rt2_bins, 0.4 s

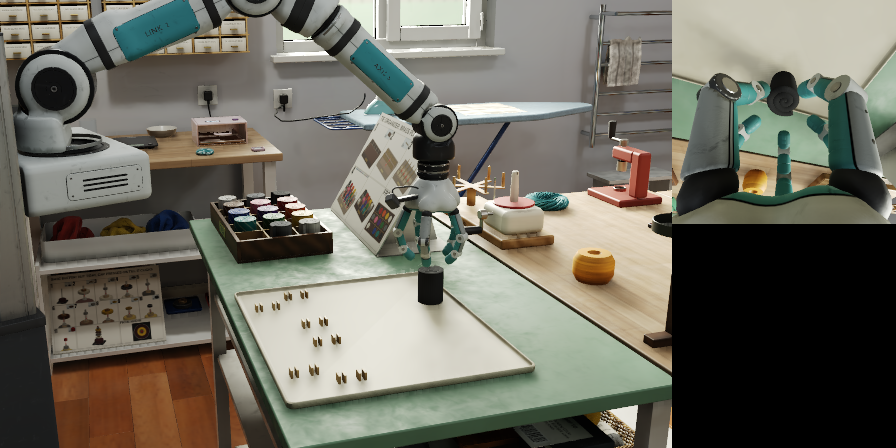R 659 -250 904, 0 0 -100, 82 58 0, 62, tips 0 -39 147, 37 -12 146, 23 32 147, -23 32 147, -37 -12 146. Base. Camera -346 -1328 1396, 56 78 -28, 81 -59 -1

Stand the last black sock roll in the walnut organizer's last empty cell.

0 128 128 122 128 128 128 155 128 128 128 128 128 128 128 128 128 128 128 128 128 128 128 128 128 128
